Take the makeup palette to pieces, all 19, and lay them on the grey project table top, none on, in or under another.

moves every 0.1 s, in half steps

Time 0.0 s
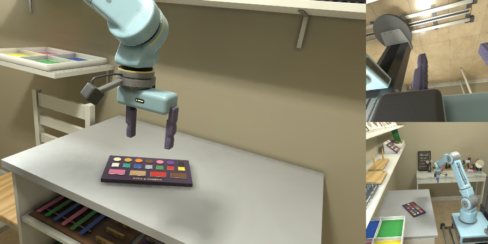C521 R487559374500600500590500456072e413472383

R500500500500500500464
R497504511500508500500
R493512527500518500500
R485522550500524500500
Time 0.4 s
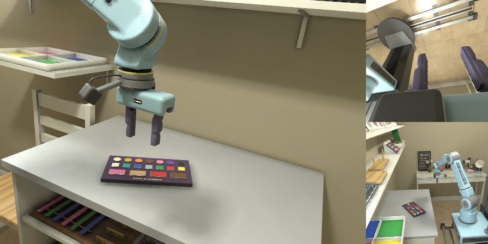C521 R485560378500600500586500449041e413472385

R480530566500528500500
R477536580500528500500
R473540587500528500500
R472542588500526500500
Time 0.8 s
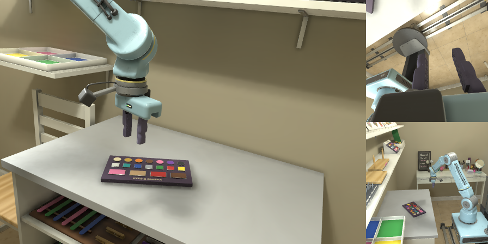C521 R481567393500600500575500434036e412473393

R470544589500526500500
R472548588500528500500
R474548584500528500500
R475552586500528500500
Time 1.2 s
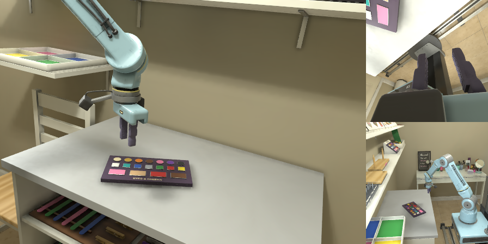C521 R474579414500600500557500418036e412475404

R473558587500528500500
R475560581500526500500
R476564576500526500500
R479568572500528500500
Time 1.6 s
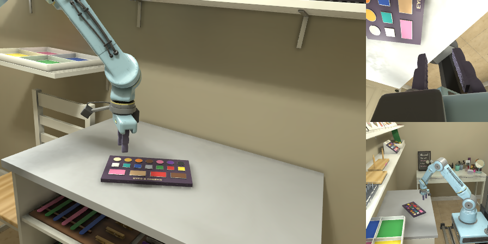C521 R469591430500600499542499409036e413482418

R479574567500528500500
R481574559502526499500
R482574554502526499500
R488566539500528500500
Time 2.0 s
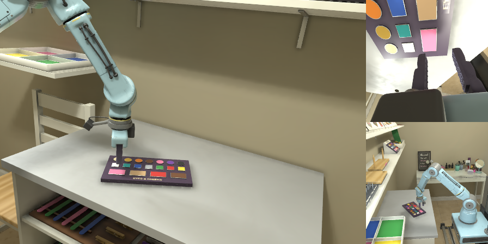C521 R465609444500600500519500402036e416492431

R492552526500526500500
R496532514500520500500
hold
R500502500
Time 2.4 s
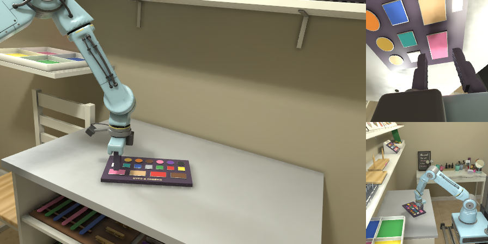C521 R464615447500600499508499400036e417498436

hold
R500500500
R500510500
R501526497
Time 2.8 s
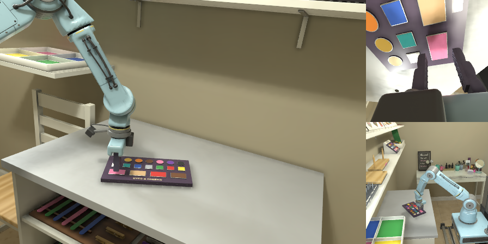C521 R464615447500600500508500400036e417498436

R501530497
R500520500
R500510500
R501504497
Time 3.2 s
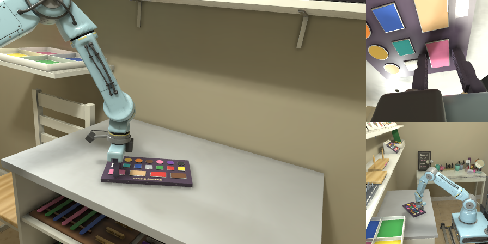C521 R464620447500600500508500400036e419501437

hold
hold
R501502497500500500464
hold
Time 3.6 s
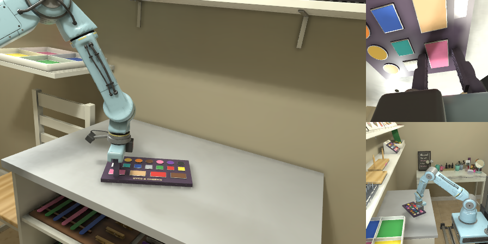C521 R464620446500600500508500400036e420501436

hold
hold
hold
hold
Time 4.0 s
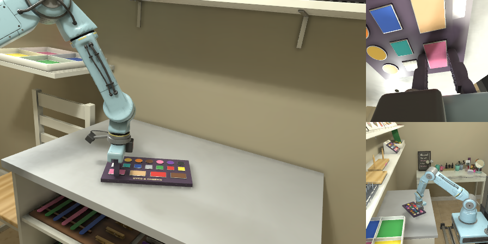C521 R464620446500600500508500400029e420501436

R501488502
R503474498
R517472477
R533478453
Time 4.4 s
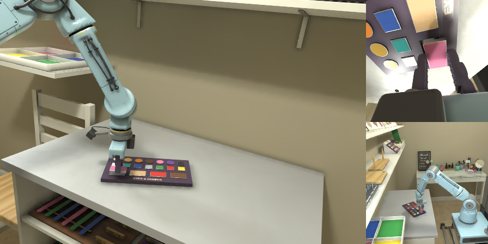C521 R467616443500600500508500400029e419499434

R551488432
R559494422
R562500416
R559502418
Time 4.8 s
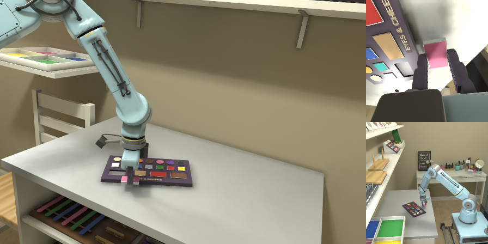C521 R478614428500600500508500400029e428499424

R552510426
R542518441
R525514467
R507504489
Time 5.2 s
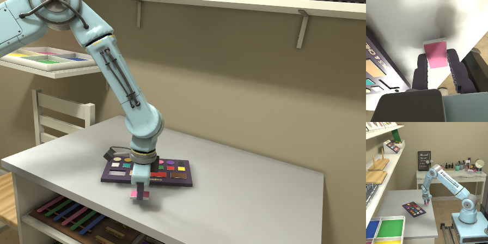C521 R487617415500600500508500400029e435503416

hold
hold
R500516500
R500530500
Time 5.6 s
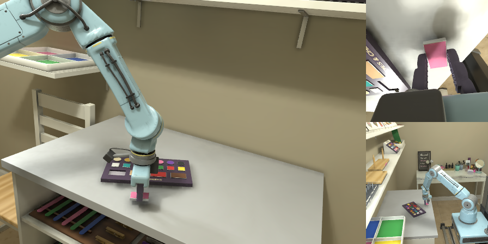C521 R487619415500600500508500400029e436503416

R501528502
R500516500500500500515
R500506500500500500507
hold
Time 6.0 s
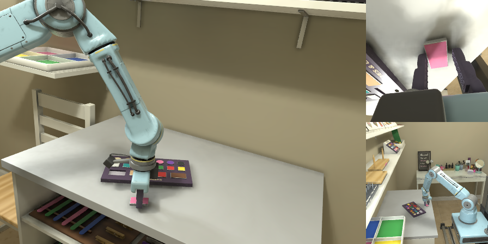C521 R487622415500600500508500400036e437506416

hold
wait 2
R500482500
R499466505
R494462526
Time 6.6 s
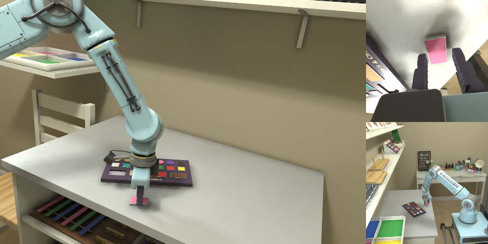C521 R487620416500600500508500400036e436504416

R490472552e471488537
R488484571
R483494583
R482502589
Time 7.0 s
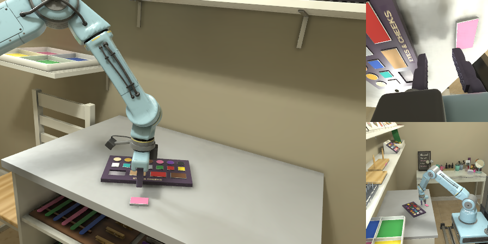C521 R484615430500600500508500400036e430503425

R482502586
R483502574
R486500561
R493500536
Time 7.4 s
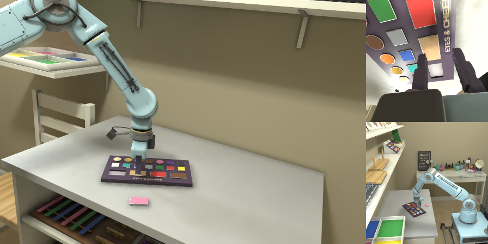C521 R480615446500600499508499400036e425505435

hold
hold
hold
R499516498
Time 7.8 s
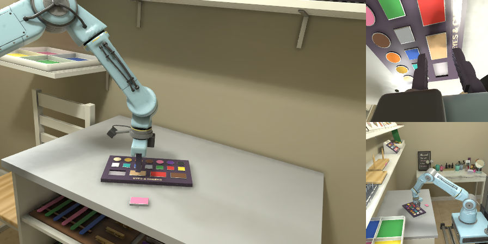C521 R480615448500600500508500400036e424506435

R499530498
R499528498
R500516500
R499508498
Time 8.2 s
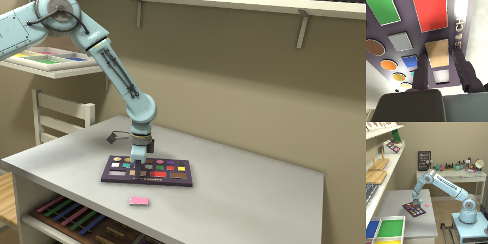C521 R480620448500600500508500400036e426509436

R501504497
R500502496
hold
R499502498500500500464
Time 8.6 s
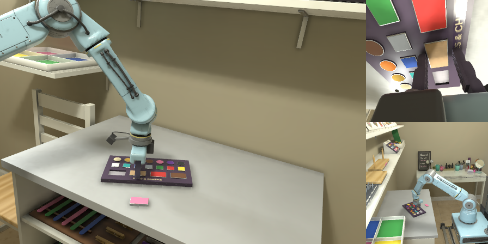C521 R480620447500600500508500400036e426509436

hold
hold
hold
hold
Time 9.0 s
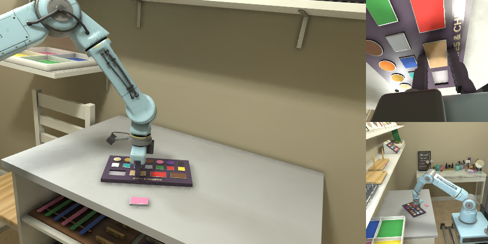C521 R480620447500600500508500400029e426509436

hold
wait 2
R501488502
R503476498
R517470477
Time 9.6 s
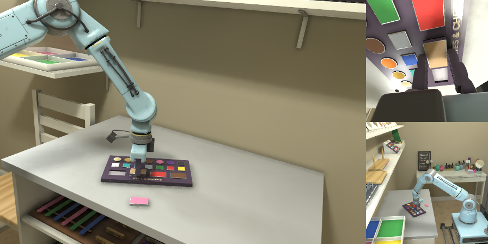C521 R480618447500600500508500400029e426507435

R533476453
R549488433
R558496421
R564500415
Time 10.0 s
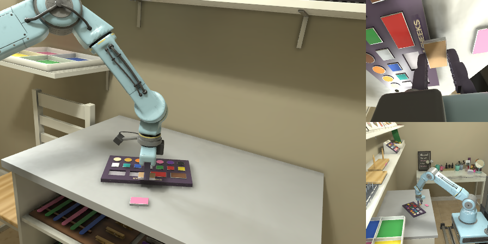C521 R490614434500600500508500400029e432507426

R562502419
R553510428
R542518441
R525514467
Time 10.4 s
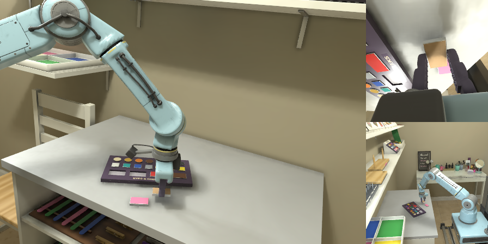C521 R501616419500600500508500400029e440512416

hold
hold
hold
R500518500
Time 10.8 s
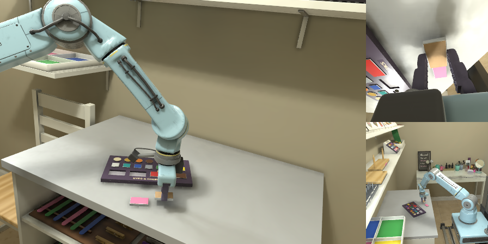C521 R503617417500600500508500400029e441512416

R500532500
R500530500
R500514500499500498515
R498506501500502500507
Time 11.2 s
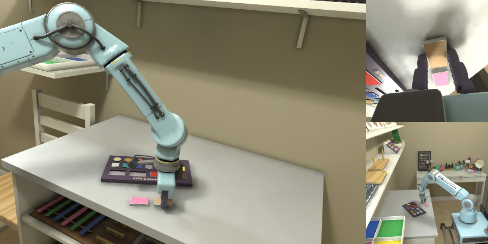C521 R503622416500600500508500400030e443516416

R498502501
R500500500500500500500
hold
R500500500
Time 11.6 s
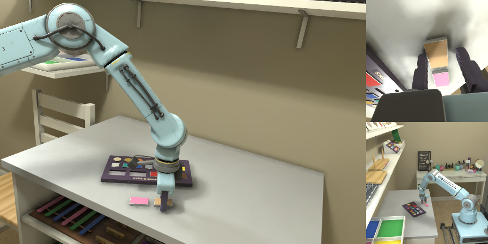C521 R503622417500600500507500400037e443516416

hold
hold
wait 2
R501482502
R500466507
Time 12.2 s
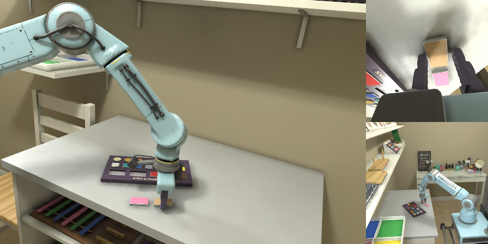C521 R503621417500600500507500400036e442515416

R494462526
R489470550
R485484571
R483494583
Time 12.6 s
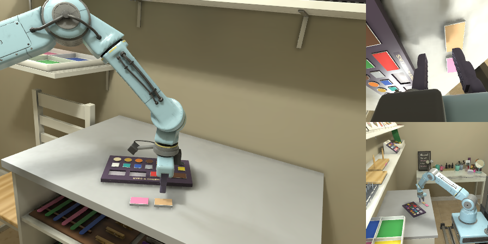C521 R501615424500600500507500400036e438512421

R483500588
R482502586
R484502573
R486500561
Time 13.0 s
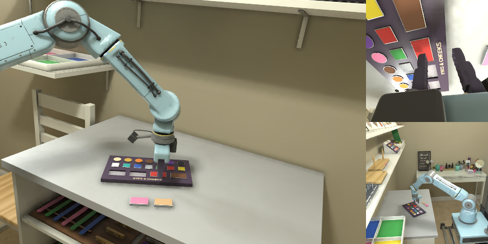C521 R497615443500600500507500400036e433514431

R494498533
hold
R500500500
hold
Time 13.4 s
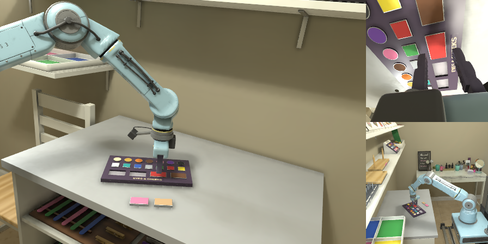C521 R496615449500600500507500400036e432515433

R500502500
R500516500
R501530502
R501530502
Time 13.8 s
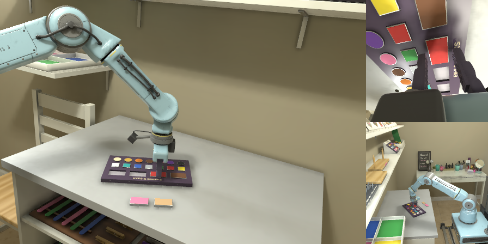C521 R496618449500600500508500400036e433517434

R500516500
R499506498
R500502496
R500502496500500500464
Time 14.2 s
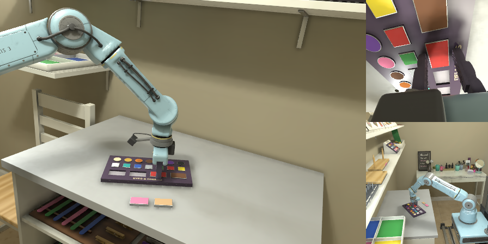C521 R496620449500600500508500400036e434518434

hold
hold
hold
hold
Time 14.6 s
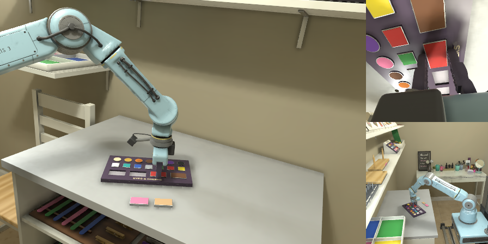C521 R496620448500600500508500400029e434518433

hold
R500488500
R502476496
R517472477
R534478455
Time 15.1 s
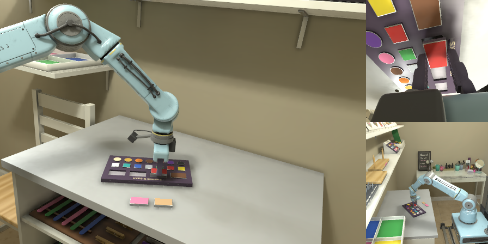C521 R497616447500600500508500400029e434516432

R552488433
R558498421
R562500416
R561500417
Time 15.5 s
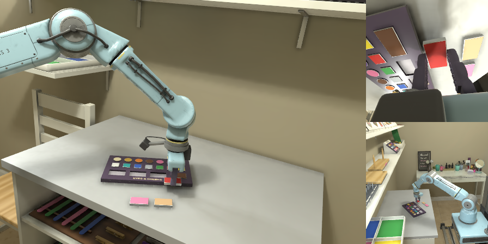C521 R510615430500600500508500400029e442519421

R552510426
R542516441
R525514467
hold
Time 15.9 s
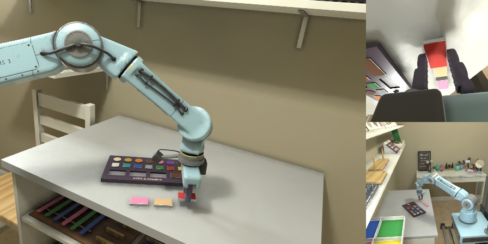C521 R518617418500600500508500400029e448525413

R500500500
hold
hold
hold
R498516501
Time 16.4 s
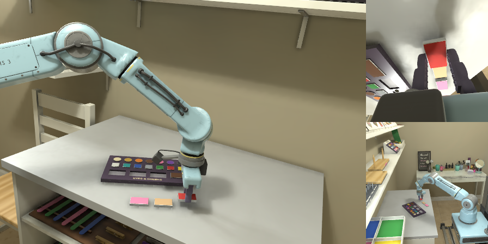C521 R519617418500600500508500400029e448525413

R499530503e505522509
R501528502
R500514500500500500514
R499506498500500500507
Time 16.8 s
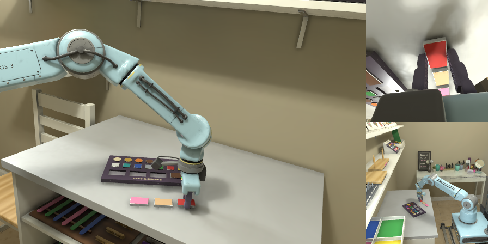C521 R519622418500600500507500400030e449529414

hold
hold
hold
hold
R501482502
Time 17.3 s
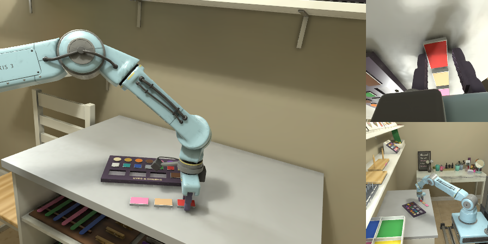C521 R518622418500600500508500400036e449529414

R500466507
R494462526
R489472550
R485482571
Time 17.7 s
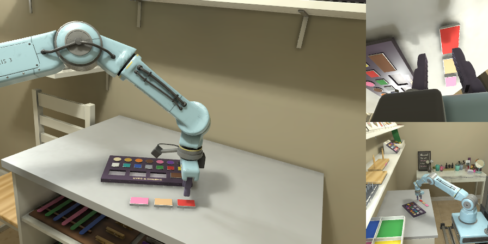C521 R517615425500600500507500400036e446525417

R483494579
R483502588
R482502589
R484500576
